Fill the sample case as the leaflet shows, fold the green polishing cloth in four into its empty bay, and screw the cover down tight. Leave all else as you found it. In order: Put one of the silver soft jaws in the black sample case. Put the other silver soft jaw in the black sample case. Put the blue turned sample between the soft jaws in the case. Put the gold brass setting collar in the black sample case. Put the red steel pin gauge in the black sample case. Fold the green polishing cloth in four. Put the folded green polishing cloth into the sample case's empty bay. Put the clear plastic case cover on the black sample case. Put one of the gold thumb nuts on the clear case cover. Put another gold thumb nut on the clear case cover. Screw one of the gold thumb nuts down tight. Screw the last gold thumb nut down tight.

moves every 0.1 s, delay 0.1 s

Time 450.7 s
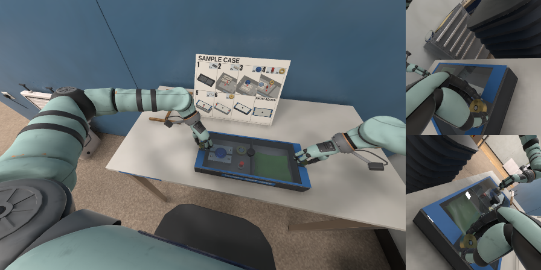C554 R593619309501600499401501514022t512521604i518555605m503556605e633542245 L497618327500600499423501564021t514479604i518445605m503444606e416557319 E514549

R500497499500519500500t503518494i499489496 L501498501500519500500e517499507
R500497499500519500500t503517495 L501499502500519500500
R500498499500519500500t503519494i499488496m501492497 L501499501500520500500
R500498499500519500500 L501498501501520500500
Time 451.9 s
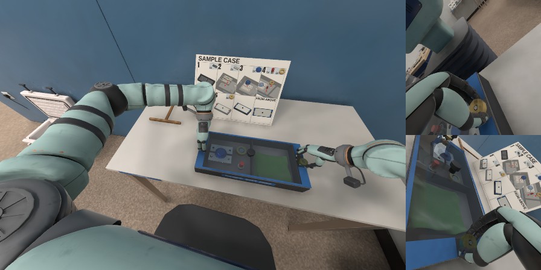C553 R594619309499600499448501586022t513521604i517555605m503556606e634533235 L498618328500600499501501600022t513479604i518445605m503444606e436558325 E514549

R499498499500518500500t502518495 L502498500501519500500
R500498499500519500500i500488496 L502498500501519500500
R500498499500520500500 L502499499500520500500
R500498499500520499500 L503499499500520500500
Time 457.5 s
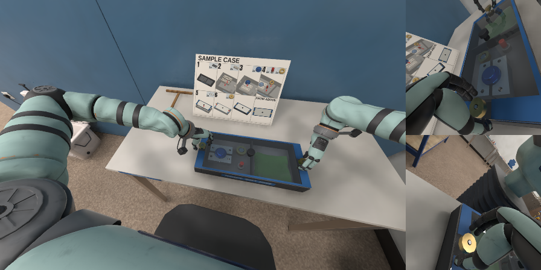C554 R593619307500600500448500415046t513510605i518569606m503569605e623546265 L498618326500600499416499446045t512490604i518432605m503432605e407555315 E514549

R500499499500463499500 L500499500501461501500
R500499499500465498500 L500499500501462501500
R500499499501470499500e493496509 L500499499501468501500
R499498498501476499500t500502500i500498500m500498500 L500498498501475502500t500499500i500501500
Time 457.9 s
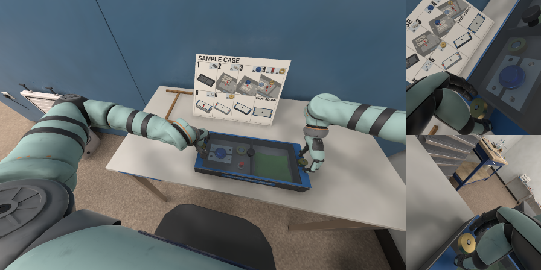C554 R593619307500600501502501400046t513510605i518569606m503569605e619547271 L499618326501600499460499408045t512490604i518432605m503432605e415562318 E514549

R501498498500482499500t500506500i500497500 L500498498501480502500t500494500i500503500m501502500
R502499499500487500500t500502500i500498500 L500499499501486501500t500499500i500501500m501500500
R501499499500493500500 L500499499500493501500m500501500
L500499499500498501500t500501500
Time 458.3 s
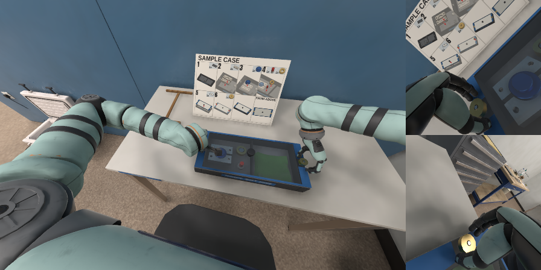C554 R594619306499600502531502405041t513513605i518567606m503567605e618545272 L499618326501600500490500400041t513487604i518434605m504433605e424564321 E514549

Rt500499500
R499498499500500500500
Ri500499500
R500499499500500499500t500505499i500496499m500498499 L499498499t501494500i500504500m500502500
R500499500t500502500i500497500m500497500 Lt500498500i500502500
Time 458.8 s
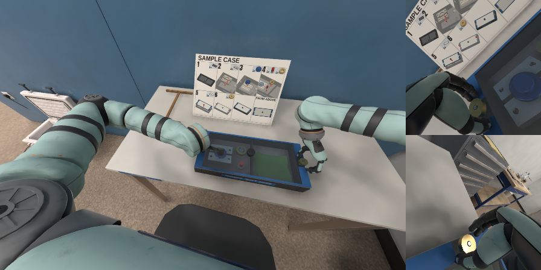C554 R594619306500600501534501406042t512512605i518566606m503567605e618545272 L499618326500600500492500400042t512488604i518433605m503433605e425564321 E514549

Rt500505500i500495500m500495500 Lt500495500i500505500m500505500
Rt500504500i500495500m500495500 L499499499t500496500i500505500m500505500
Rt500504500i500495500m500495500 Lt500496500m500505500
Rt500504500i500495500m500495500 Lt500496500i500505500m500505500
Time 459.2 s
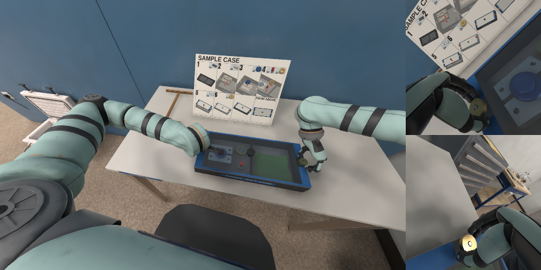C554 R594619307500600501534501406032t513517605i518561605m503562605e618545272 L499618326500600500492500400033t513483605i518438605m503437605e425564321 E514549

Rt500499500i500495500m500495500 Lt500496500i500505500m500505500
Ri500495500m500495500 Lt500496500i500505500m500505500
Ri500495500m500495500 Lt500501500i499500500m500503500
Ri500499500m500497500 Lt500493498i500504499m500502499
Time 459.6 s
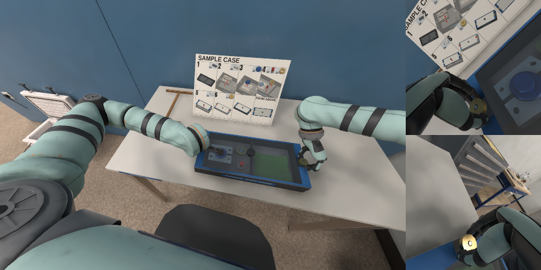C554 R594619307500600501534501406027t513516605i518555606m503556605e618545272 L499618326500600500492500400025t513480605i518443606m503443606e424564321 E514549

Rt501509499i500495499m500498499 Lt501485496i500509497m501505498
Rt501517497i500491497m500496498 Lt501482495i500512497
Rt502522494i499487495m500494497 Lt501487497i499509498
R499498499500501500500 L500498499501501500500t501486497i499509498m500506498
R499498498500508500500t502521494i499486495m501492497 L499498499501508500500t501485496
R499498498500516500500 L499498499500515500500
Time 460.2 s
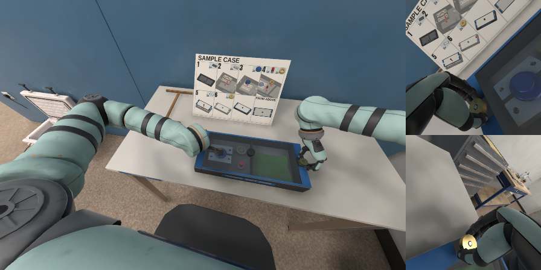C554 R594619307500600501533501406022t513519604i518554605m503555605e618545272 L499618326500600500492500400023t513479604i518444605m504443605e424564321 E514549

R499498498500519500500 L499498498500518500500t501483495i499510497
R499498499500519500500 L499498499500519500500t501481494i499511496m500506497
R499498498500519500500 L499498499500519500500t501480494i499513496m501507497
R499498498500519500500 L499498499500519499500
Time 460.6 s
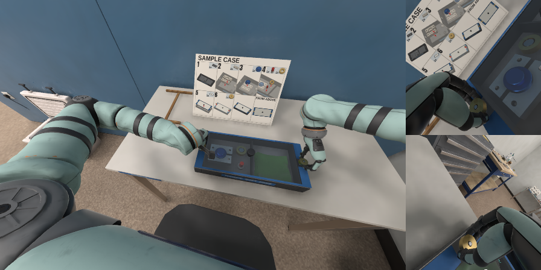C554 R594619307501600501507501400022t513519604i518553605m504555605e618545271 L499618326499600500466500406022t514479604i518444605m503443605e418564319 E514549

R499498498500519500500 L499498499500519499500
R499498498500519500500 L499497498500520500500
R500498499500518500500 L499497499500520500500
R500498499501518500500 L499497499500519499500
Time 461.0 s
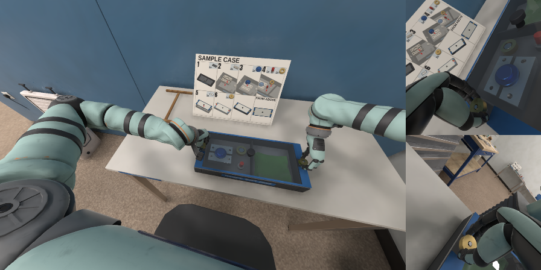C554 R593619306501600500477501403022t512519605i518553605m504554605e620545269 L498618325499600500440500420022t514478604i517444605m504443605e411561316 E514549

R499498499501519500500 L499498499500519499500
R500498499500519500500 L500498499499519500500
R500499499500519500500 L500498499499519500500
R500499499500519500500 L500498499500519500500e497488500
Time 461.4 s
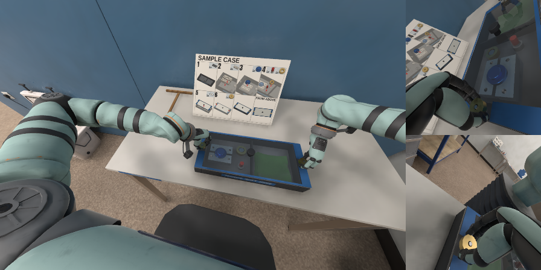C554 R593619307501600500450501413022t512519604i518553605m504555605e623545266 L498618326500600500419500441022t514478604i517444605m504443605e407557315 E514549

R500498499500519500500 L500498498500519500500
R500499499500519500500 L499498498500519500500
R501499499501519500500 L499498499500519500500
R501499498501519500500e506496490 L499499499500519500500t499481494
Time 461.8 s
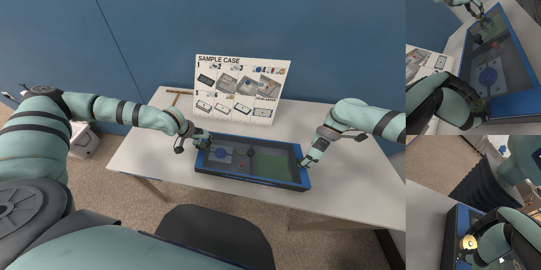C554 R593620307502600499427501432022t511519604i518553605m504555605e626545262 L498618326500600500406500467022t514478604i517444605m504443605e406553315 E514549

R500499498500519500500 L499499498500519500500
R500499499500519500500t505521494m500491497 L499499499500519500500
R500499499500519500500 L499498499500519500500
R500499498500519500500 L499498499500519500500
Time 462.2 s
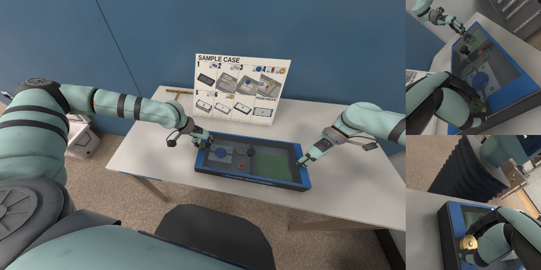C554 R593619307501600499410501456022t511520604i518553605m504555605e628543256 L498618326500600500400500496022t512478604i517444605m504443605e407549316 E514549

R501499498501519500500 L500499500500519500500
R501499498501519500500 L500499500500519500500
R500499498500519500500 L499499499500519500500
R500499498500519500500 L499498499501520501500
